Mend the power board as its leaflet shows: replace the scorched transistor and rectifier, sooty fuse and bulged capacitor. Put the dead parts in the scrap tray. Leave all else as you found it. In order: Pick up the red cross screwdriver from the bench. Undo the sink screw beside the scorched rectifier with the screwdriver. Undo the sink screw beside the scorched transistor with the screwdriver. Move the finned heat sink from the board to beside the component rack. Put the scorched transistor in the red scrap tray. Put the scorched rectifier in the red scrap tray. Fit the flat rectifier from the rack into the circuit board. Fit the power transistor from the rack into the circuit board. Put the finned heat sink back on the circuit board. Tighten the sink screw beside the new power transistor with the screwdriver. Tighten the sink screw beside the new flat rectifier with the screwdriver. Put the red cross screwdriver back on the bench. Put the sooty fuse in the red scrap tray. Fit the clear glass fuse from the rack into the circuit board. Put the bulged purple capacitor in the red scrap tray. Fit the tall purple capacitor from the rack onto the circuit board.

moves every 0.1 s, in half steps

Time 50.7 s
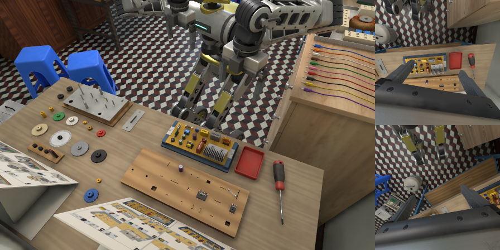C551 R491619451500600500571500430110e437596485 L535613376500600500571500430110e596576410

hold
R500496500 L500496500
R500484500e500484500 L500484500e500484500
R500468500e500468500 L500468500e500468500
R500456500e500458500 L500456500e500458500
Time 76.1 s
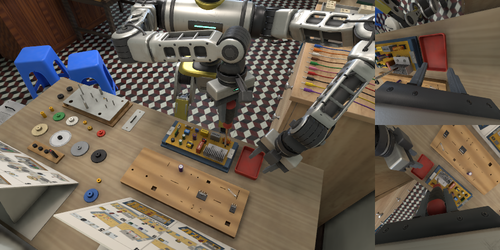C551 R525620354504600495409501458029e460582388 L552658338469594515564532430049e613573377

R500498504509522507500e520484502
R498500504507516507500
R498500502504510504500
hold
hold
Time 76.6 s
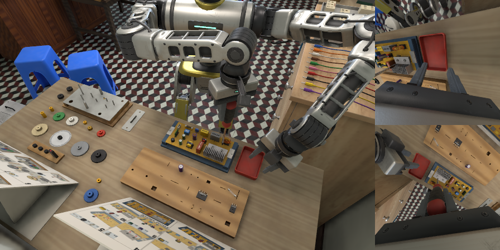C551 R525619355500600500405500468029e463579388 L552658338469594515564532430049e613573377

R500504500500514500500
R500510500500528500500
R500512498500534498500
R502512498500534498500
R502512500500534500500
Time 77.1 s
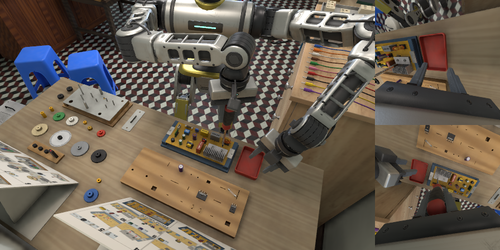C551 R525622354501600500400500491029e463580388 L552658338469594515564532430049e613573377

R502512500500534500500
R500512498500534500500
R500512498500534500500
R500510500500536500500
R502510502500536500500
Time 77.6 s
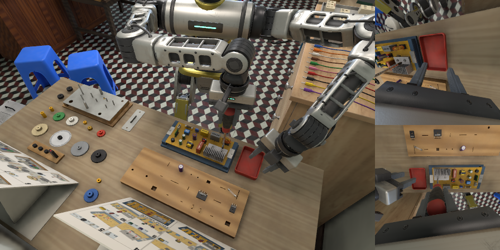C551 R526625354500600500404500527029e463582388 L552658338469594515564532430049e613573377

R502510500500534500500
R502510500500530500500
R500506500500520500500
hold
hold
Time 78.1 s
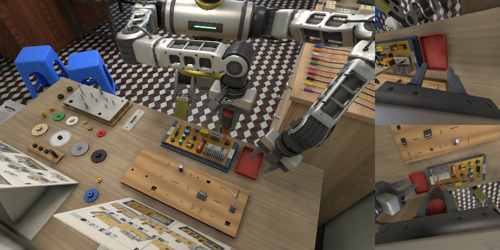C551 R526627354500600500410500544029e462582387 L552658338469594515564532430049e613573377

hold
R500500500
R498502500
R498506500
R500508500
R502508502
R502508500
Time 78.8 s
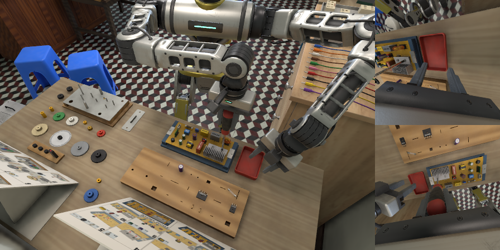C551 R526628354500600500410500544029e462583387 L552658339469594515564532430049e613573377

hold
hold
R500508500500470500500
R500508500500442500500
R500508500500430500500
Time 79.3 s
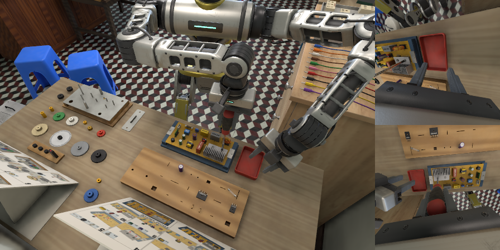C551 R526628355500600500403500525029e462583387 L552658339469594515564532430049e613573377

R500508500500430500500
R500508500500430500500
R500508500500428500500
R500506500500428500500
R500506500500428500500
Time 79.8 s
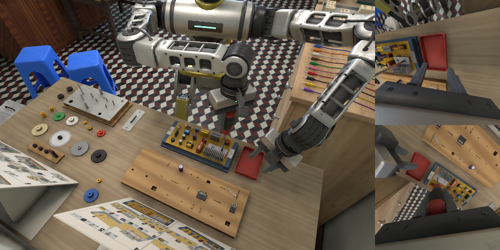C551 R526628355500600500408500461029e462583387 L552658339469594515564532430049e613573377

R500506498500428498500
R500506498500430498500
R500506498500430500500
R500506500500434500500
R500508500500458500500
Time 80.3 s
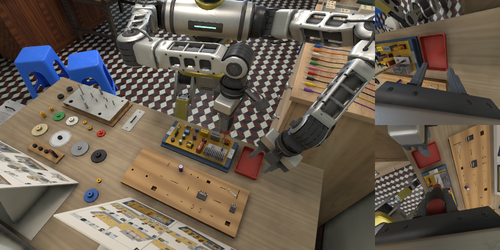C551 R526628355500600500449500414029e462584387 L552658339469594515564532430049e613573377

R500508500500484498500
hold
hold
R502506500500462500500
R500506500500426500500
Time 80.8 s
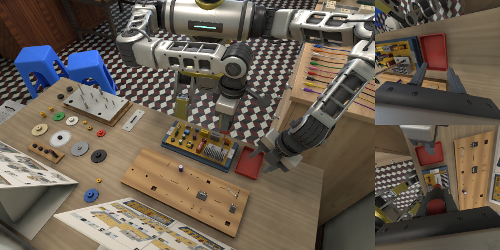C551 R525628355500600500465500406029e462584387 L552658339469594515564532430049e613573377

R500506500500412500500
R500506500500410500500
R500506500500410500500
R500506500500410500500
R500506500500410500500
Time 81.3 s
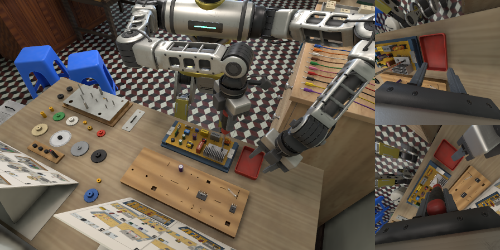C551 R525628355500600500537500407029e462584387 L552658339469594515564532430049e613573377

R502506500502412500500
R502506500502412500500
R500506500500410500500
R500506500500410498500
R500506500502410498500
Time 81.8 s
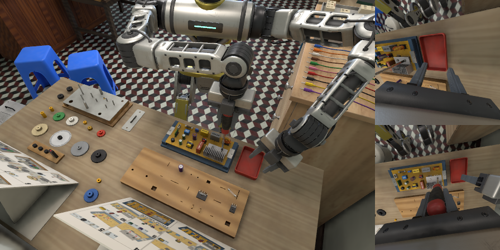C551 R525628355500600499596500472029e462585387 L552658339469594515564532430049e613573377

R502506500502410500500
R502506500500410500500
R502506500500410500500
R500506500502410500500
R500506500502412500500
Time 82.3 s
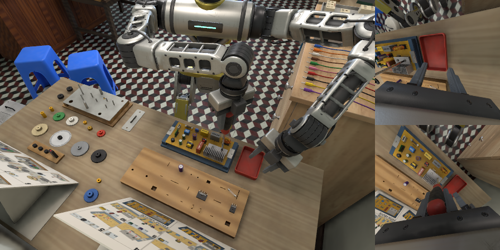C551 R525628354500600499590501544029e462585387 L552658339469594515564532430049e613573377

R500506500502418500500
R500506502500446500500
hold
R500506500
hold
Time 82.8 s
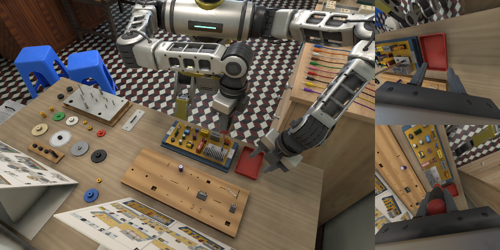C551 R525628354500600499559501580029e462585387 L552658339469594515564532430049e613573377

hold
R500502502
R500498502
R500494500
R500492500502504500500
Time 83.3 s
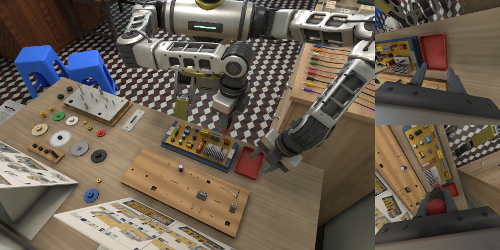C551 R525627354500600500560500580029e462585387 L552658338469594515564532430049e613573377

R502494500500534500500
R500498500500566500500
R500500500500590500500
R498500500500604500500
R500500500500608500500
